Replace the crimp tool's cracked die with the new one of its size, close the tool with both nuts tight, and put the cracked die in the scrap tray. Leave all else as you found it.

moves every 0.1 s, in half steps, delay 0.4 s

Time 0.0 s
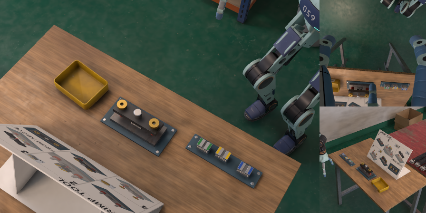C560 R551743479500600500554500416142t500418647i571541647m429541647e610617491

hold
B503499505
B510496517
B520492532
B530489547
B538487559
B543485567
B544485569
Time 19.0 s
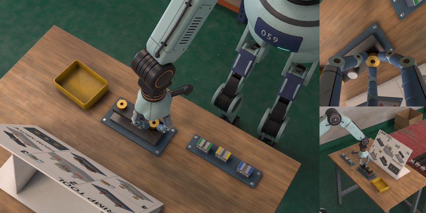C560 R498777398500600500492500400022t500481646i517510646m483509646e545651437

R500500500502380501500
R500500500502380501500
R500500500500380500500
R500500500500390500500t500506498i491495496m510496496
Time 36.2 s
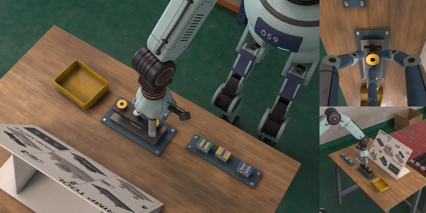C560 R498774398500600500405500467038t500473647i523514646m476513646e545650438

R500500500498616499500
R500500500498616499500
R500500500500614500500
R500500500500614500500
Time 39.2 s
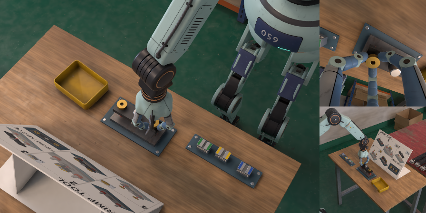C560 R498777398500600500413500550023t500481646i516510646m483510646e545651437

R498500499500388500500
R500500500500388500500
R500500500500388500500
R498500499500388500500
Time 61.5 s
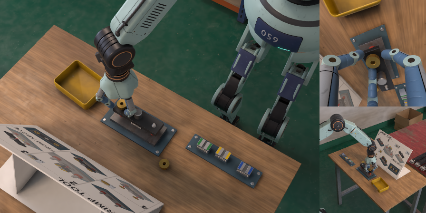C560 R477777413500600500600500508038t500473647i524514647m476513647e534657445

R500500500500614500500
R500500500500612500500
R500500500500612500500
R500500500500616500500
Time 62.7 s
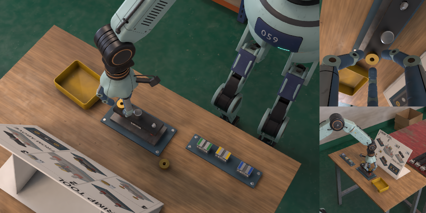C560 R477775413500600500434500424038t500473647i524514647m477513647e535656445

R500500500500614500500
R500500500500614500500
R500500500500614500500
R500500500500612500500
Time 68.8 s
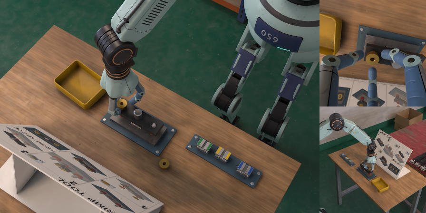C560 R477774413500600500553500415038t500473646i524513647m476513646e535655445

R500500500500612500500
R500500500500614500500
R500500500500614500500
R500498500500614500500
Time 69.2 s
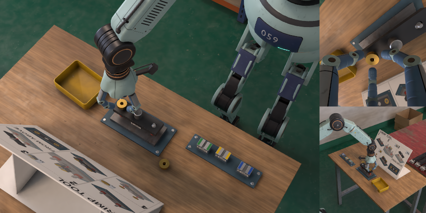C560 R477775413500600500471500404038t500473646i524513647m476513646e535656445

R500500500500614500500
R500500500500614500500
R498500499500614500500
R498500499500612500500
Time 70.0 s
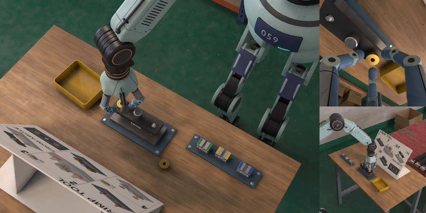C560 R476775413500600500409500541038t500473646i524513647m476513646e535656445

R500500500500614500500
R500500500500612500500
R500508500500614500500
R502514501500604500500t500504500i495498500m504498500
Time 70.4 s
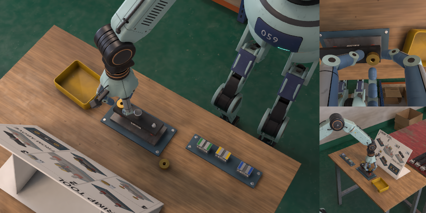C560 R476775413500600500471500596038t500473646i524513647m476513646e535656445

R502512501500566500500
Rt500504500i495498500
Rt500504500i495497500m504498500
Rt500504500i496497500m504498500
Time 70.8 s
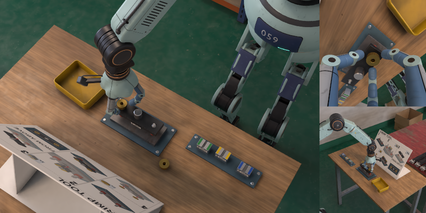C560 R477776413500600500552500585038t500473646i524513647m476513646e534656445

Rt500504501i495497500
Rt500499500i500500499m504498500
Rt500502499i496497498m503499499
Rt500506497i491494495m507496496
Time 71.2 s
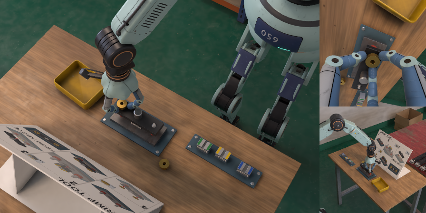C560 R477777413500600500568500574027t500478646i518511647m481511646e534657445

Rt500509496i487492494m510494495
R498500499500492500500t500507497i490494495m508496496
R500500500500454500500
R500500500500412500500
R500500500500392500500i491493495
R500500500500386500500t500507497i489492494m510495495
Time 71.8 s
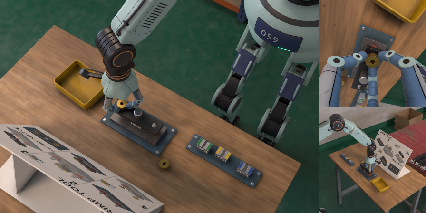C560 R477777413500600500567500574023t500480646i517510647m483509646e534657445

R500500500500386500500t500508497i488492494m511495495
R500500500500386500500t500509496m512494494
R501500498500386500500i488491494
R501500498500386500500
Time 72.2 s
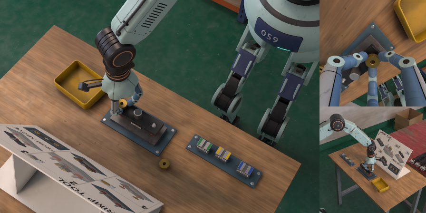C560 R477777413500600500519500598023t500480646i516510647m483509646e534657445

R500500500500386500500
R500500500500388500500
R499500497500386500500
R499500497500386500500
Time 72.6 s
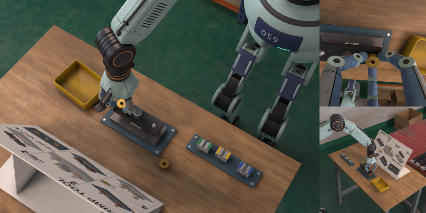C560 R477777413500600500439500579022t500480646i516510647m483509646e534657445

R501500498500386500500
R500500500500386500500
R500500500500386500500
R500498500502386501500
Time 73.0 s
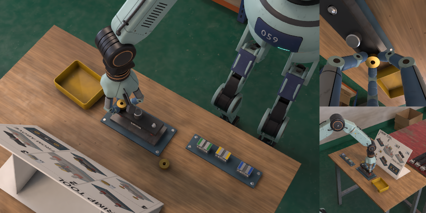C560 R476777413500600500400500506022t500480646i516510647m483509646e534657445

R500498500502388501500m513496495
R500500500500386500500
R499498502500386500500
R499498502500386500500
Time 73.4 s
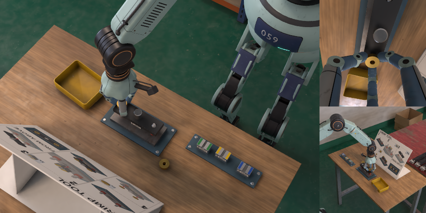C560 R477777413500600499430499428022t500480646i516510647m483509646e534657445

R500500500502386501500
R500500500502388501500
R500500500500386500500
R500500500500386500500
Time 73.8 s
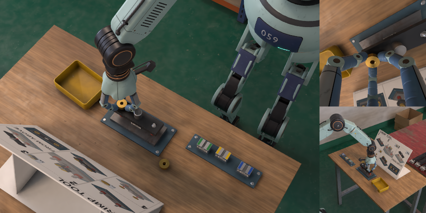C560 R477777413500600499508500400023t500480646i517510647m484510646e534657445

R500500500500386500500t500508497m511494494
R498500499500396500500t500506498i491493495m509495496
R498500499500434500500t500502499i497498499m503499499
R498500499499476502500t500499500i501500500m499501500
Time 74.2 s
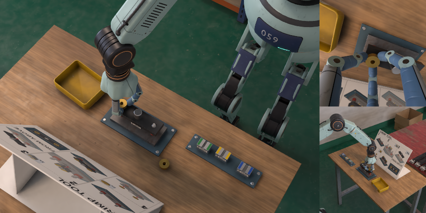C560 R477777413500600500580500440022t500480646i517510647m484510646e534657445

Rt500497500i502501500m497502500
R500500500t500495500i504502500m496503500
Rt500493500i506503499m494503500
Rt500496500
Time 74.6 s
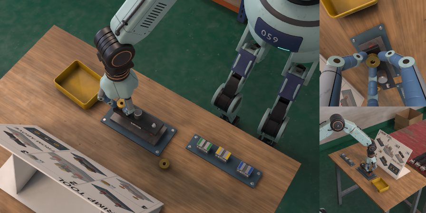C560 R477776413500600500600500506023t500480646i517510647m483510646e534657445

Ri503501499m497501500
Ri501500500
hold
hold
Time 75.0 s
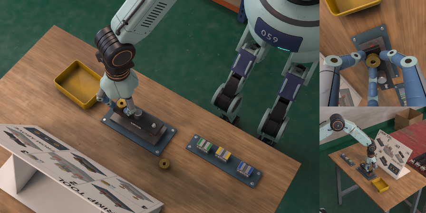C560 R477776413500600499600500508032t500475646i521512647m480512646e534657445

R499492502500546500500
R499484502501592498500
R500488500501610498500t500500501
R500496500500612500500
R500500500500612500500
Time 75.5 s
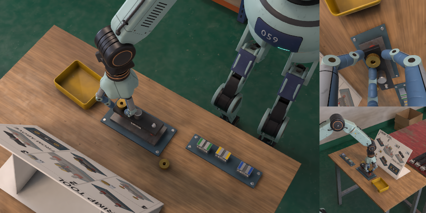C560 R477776413500600499600500504038t500473646i524514647m477513646e534657445

R500500500500610500500
R500500500500610500500
R500498500500612500500
R500500500500612500500
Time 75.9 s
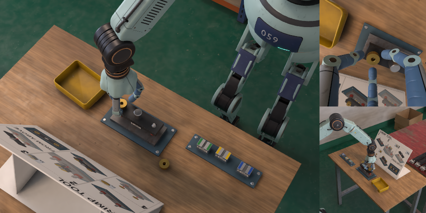C560 R477774413500600500571500429038t500473647i524514647m477513646e535655445

R500500500500612500500
R500500500500610500500
R500500500500610500500
R500500500500612500500
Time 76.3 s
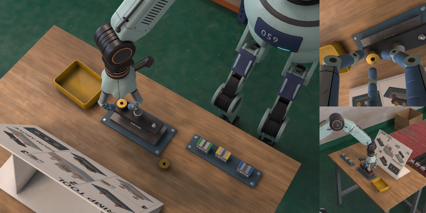C560 R477774413499600500495500400038t500473647i524514647m477513646e535655445

R500500500498612499500
R500500500498614499500
R500500500500612500500
R500500500500612500500
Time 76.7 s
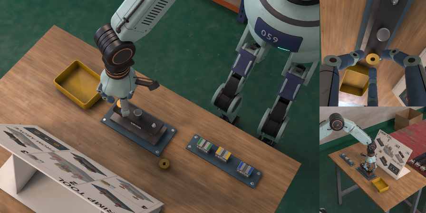C560 R477774413500600501423500436038t500473647i524514647m477513646e535655445

R500500500500612500500
R500500500500612500500
R500500500500610500500
R500500500500612500500
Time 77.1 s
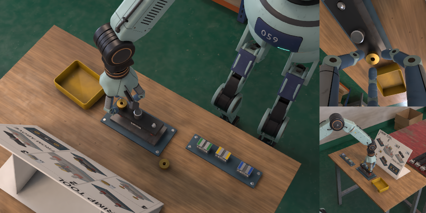C560 R476774413500600500401500515038t500473647i524514647m477513646e535655445

R500502500500610500500
R500510500500612500500
R500516500500604500500t500506500i496498500m504498500
R500512500502566501500
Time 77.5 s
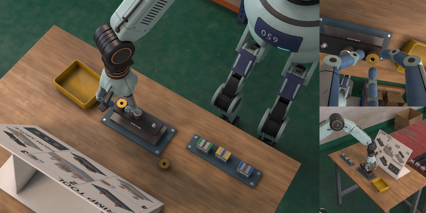C560 R476774413500600500445500584038t500473647i524514647m477513646e535655445

Rt500506500i496498500m504498500
Rt500506500i496498500m504498500
R502500501500500500500t500506500i496498500m504498500
Rt500501499i496498500m504498500
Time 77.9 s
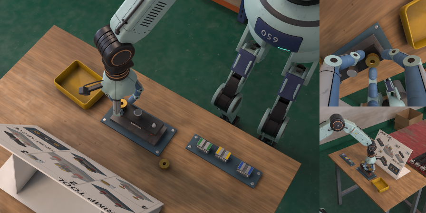C560 R476776413500600500519500598034t500476647i522513647m478513647e534657445

R500500500500492500500i496497500m500500499
R500500500500452500500t500506497i497498498m503498498
R500500500500408500500t500511496i493496496m508495496
R502500501500388500500t500514495i489493494m513493494
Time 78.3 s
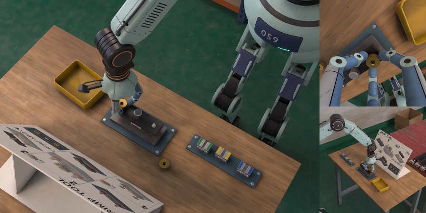C560 R477776413500600500524500597025t500481648i518511647m482511647e534657445

R501500503500386500500i489492494m513492494
R501498503500384500500
R499500502500386500500
R499500502501384498500
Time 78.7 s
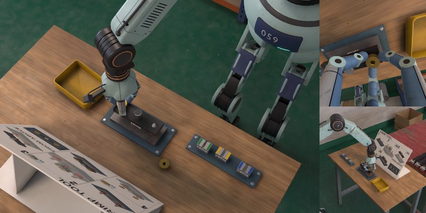C560 R477777413500600500478500597023t500481647i517511646m482510646e534657445

R499500502501384498500
R499500502500384500500
R499500502500384500500
R499500502500386500500
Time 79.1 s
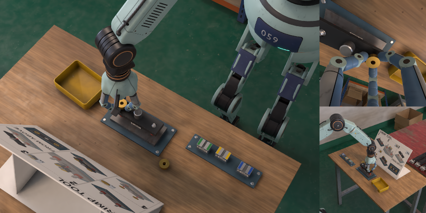C560 R477776413500600500412500547022t500482647i517510646m483510646e534656445

R498500499500386500500
R498498499500384500500
R500498500500384500500
R500498500500386500500
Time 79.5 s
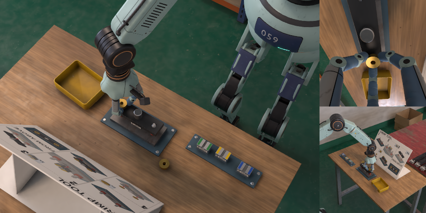C560 R477776413500600500407500462022t500482647i517510646m483510646e534657445

R500498500500384500500
R498500499500384500500
R498500499500384500500
R500500500500386500500
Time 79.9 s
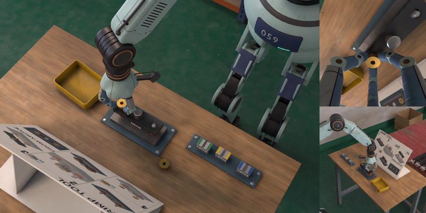C560 R477776413500600500469500405022t500482647i517510646m483510646e534657445

R501500498500384500500
R501500498500384500500
R500500500500384500500
R500500500500386500500
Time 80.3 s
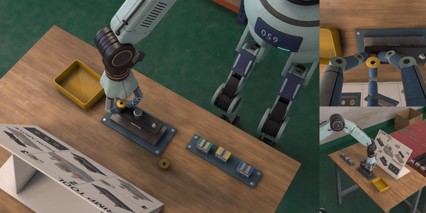C560 R477776413500600500552500415022t500482647i517510646m483511646e534657445

R502498501500392500500
R502498501500434500500
R500496500500476500500i489492494m511491494
R500494500
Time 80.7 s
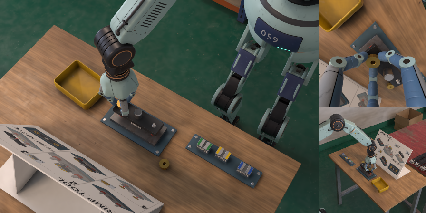C560 R477776413500600500599500485022t500482647i517510646m483511646e534657445

R502488501
R501478498
R501472498
R500480500
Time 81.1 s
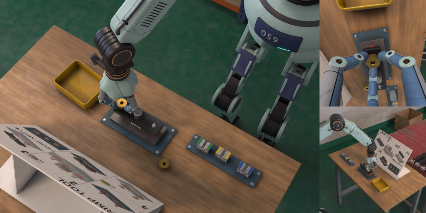C560 R477776413500600500597500526022t500482647i517510646m483511646e534656445

hold
hold
hold
R476500497500512500500
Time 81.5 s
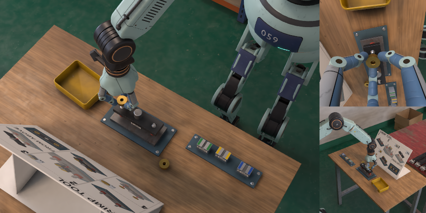C560 R477771413500600500597500525022t500482647i517510646m483510646e536654446

R451502496500524500500
R435504495500530500500
R430508495500534500500
R431518493500540500500
R439532493500544500500m511490494
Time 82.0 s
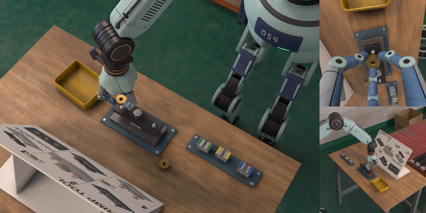C560 R475771413500600500598500522022t500482647i517510646m483510646e535655446

R451550496499546502500
R466562498499544502500
R486564501499538502500
R497558501501528503500
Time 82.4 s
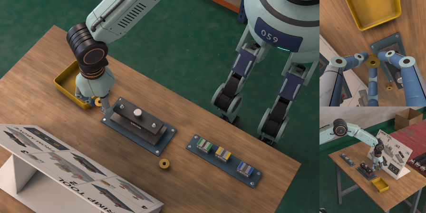C560 R461773411501600500600499496022t500482647i517510646m483510646e527667446

R500544500501516503500
R500532500t500509497i492494496m508493496
R499518502t500503499i497498499m503497499
Rt500499500i501501500m499501500
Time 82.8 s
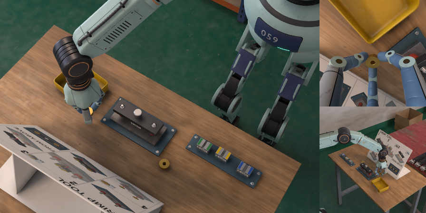C560 R453785411501600500593499464022t500482647i517510646m483510646e522682445

Rt500497500i503502500m497501500
Rt500495500i505502500m496502500
Rt500488500i509504500m491504500
Rt500487499i506503500m491505499
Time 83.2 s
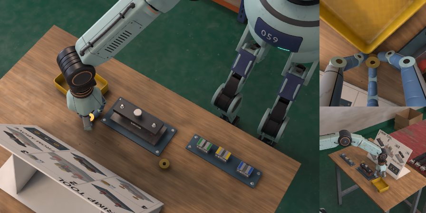C560 R453792411500600500591500458023t500481647i517510646m482510647e521687445

Rt500489499m491505499
Rt500496499m496503500
Rt500502500m502499500
Rt500504501m504498501
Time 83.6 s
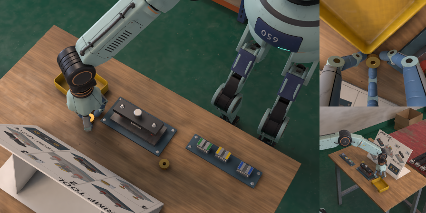C560 R453792411499600500591501458033t500477647i521513646m478512647e521687445

hold
Rt500502500
hold
Rm501499500
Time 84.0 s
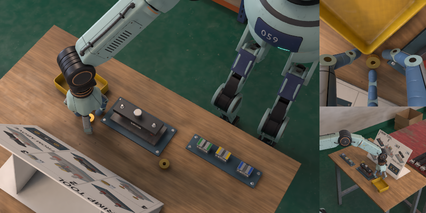C560 R453793411499600500591501458047t500467646i525514646m471517646e521687445

Rm501499500
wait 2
R503478499500502500500
R504450500498506499500m502499500
R507424500500518500500t500501500m501500500
R517414499501532498500m501500500
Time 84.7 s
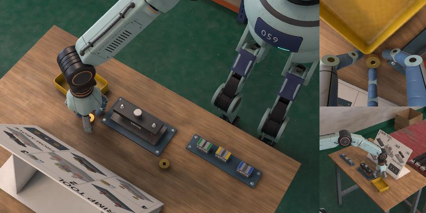C560 R453792411499600500591500458042t500471646i525514646m475514647e521687445

R543420491501542498500t500504499i495497499m505497498
R568436488501546498500t500500501i501500500m501500500
R588462486500542500500t500503499i496498499m504497498
R599486484500538500500t500499501i501500501m498501501
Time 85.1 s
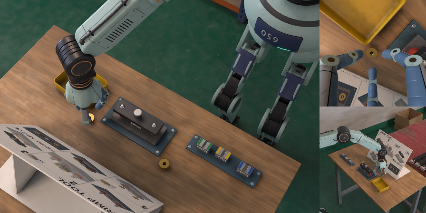C560 R454781411499600500586500449041t500471646i525514646m476514647e522679445

R598500485501538498500
R587506488501534498500t500499500
R565516490499528497500
R539524494499520497500
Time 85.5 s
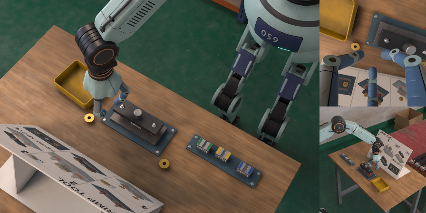C560 R470769408499600500566500424035t500473646i523513646m479512646e532660445

R515532498
R504532500
R500520500
R500506500500500500500
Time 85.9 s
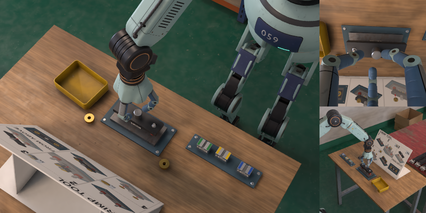C560 R487771406499600500546500411038t500473646i524513647m477513647e540651443

R500500500
hold
hold
R499500497
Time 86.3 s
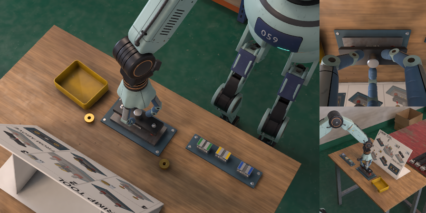C560 R488777406500600500544500410038t500473646i524513647m477513647e539653441

R499502497t500504500i495498500m505498500
hold
Ri495497500m505497500
Rt500504501i495497500m505497500
Rt500504501i495497500m504497500
Rt500505500i495497500m505497500
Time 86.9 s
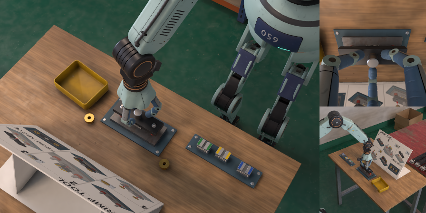C560 R488777406500600500544500410034t500475646i522513647m479513647e539654441

Rt500506500i495497500m505497500
Rt500506500i495497500m501499500
Rt500501500i498499499m502499499
Rt500507496i489494494m511494494
